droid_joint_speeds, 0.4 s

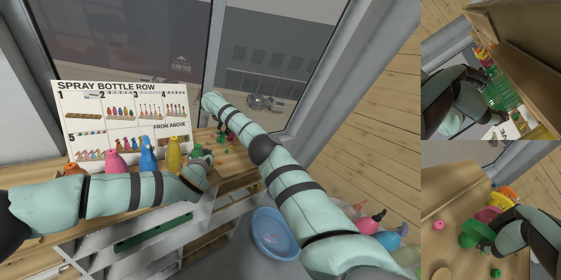R joints 94 50 -53 38 85 -128 138, 691 -455 60, -1 0 -100, -4 -100 0, 13, tips 13 26 104, 17 52 105, 3 51 105. L joints 113 6 -91 76 26 -58 37, 587 -262 69, 96 -3 -29, 3 100 1, 44, tips 12 -9 104, 18 -68 105, 3 -63 105. Torso joints 131. Base. Head -31 19. Camera 228 -51 414, 68 -49 -55, -50 -85 15

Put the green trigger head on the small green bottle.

[0.15, 0.05, 0.08, 0.04, 0.12, -0.31, 0.06, 1.00, 0.000, 0.000, 0.000, 0.000, 0.000, 0.000, 0.000, 0.000, 0.000, 0.00, 0.00, 0.00, 0.00, 0.00, 0.00, 0.00, 0.64, 0.000, 0.000, 0.000, 0.000, 0.000, 0.000, 0.000, 0.000, 0.000, 0.000, 0.000, 0.000, 0.000, 0.00, 0.00]
